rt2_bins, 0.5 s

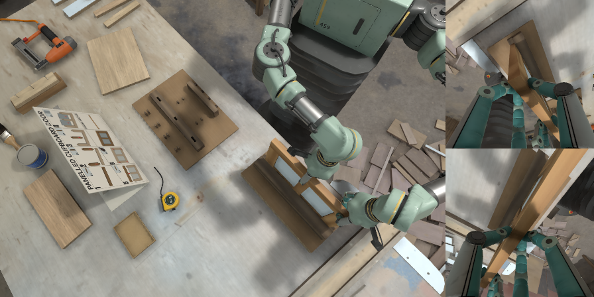R 513 175 289, 8 1 -100, -96 26 -8, 10, tips 0 -23 146, 5 7 146, -4 7 147. L 550 312 285, -3 -17 -99, 97 -25 1, 11, tips 0 23 146, 6 -7 143, -6 -7 143. Base. Camera 832 103 1157, -25 -23 -94, -57 82 -4

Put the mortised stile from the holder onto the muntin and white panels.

0 128 128 130 128 128 128 233 128 119 134 137 135 139 118 135 140 128 128 128 128 128 128 255 128 138 135 129 120 133 126 120 132 128 128 128
